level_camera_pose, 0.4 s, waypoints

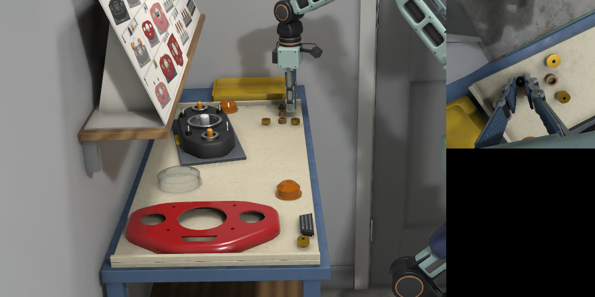R 161 761 2056, 0 100 0, -23 0 -97, 17. Base. Camera 809, -2 40 92, 100 5 0
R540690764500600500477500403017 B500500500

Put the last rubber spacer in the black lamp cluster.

R518678738500600500477500403008
